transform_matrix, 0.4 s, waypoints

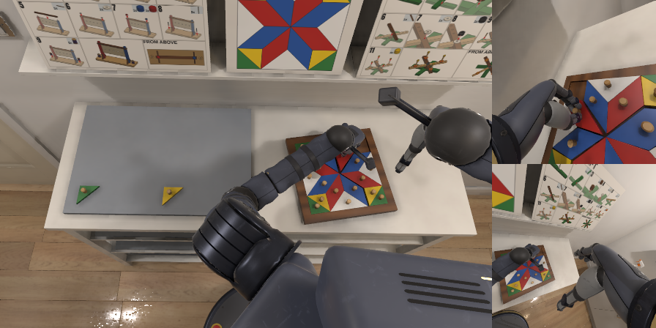R 433 86 465, 0 0 -100, 100 0 0, 96, tips 15 -12 123, 21 106 124, 4 106 125, -13 107 122, -28 104 102. L 589 206 46, 0 0 -100, -100 8 0, 6, tips 15 -34 125, 24 -54 126, 7 -56 126, -10 -41 63, -22 -39 57. Base. Camera -24 141 1057, 33 25 -91, 65 -76 3
right matrix: 0.000 1.000 0.000 0.433 1.000 0.000 0.000 0.086 0.000 0.000 -1.000 0.465; gripper: 0.096; thumb: 0.015 -0.012 0.123; index: 0.021 0.106 0.124; middle: 0.004 0.106 0.125; ring: -0.013 0.107 0.122; little: -0.028 0.104 0.102
left matrix: -0.080 -0.997 0.001 0.589 -0.997 0.080 -0.003 0.206 0.003 -0.001 -1.000 0.046; gripper: 0.006; thumb: 0.015 -0.034 0.125; index: 0.024 -0.054 0.126; middle: 0.007 -0.056 0.126; ring: -0.010 -0.041 0.063; little: -0.022 -0.039 0.057
base: 0.000 0.000 0.000

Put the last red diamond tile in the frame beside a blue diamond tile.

left matrix: -0.079 -0.997 0.001 0.588 -0.997 0.079 -0.002 0.209 0.002 -0.001 -1.000 0.038; gripper: 0.000; thumb: 0.015 -0.038 0.124; index: 0.023 -0.052 0.125; middle: 0.006 -0.052 0.124; little: -0.021 -0.039 0.057
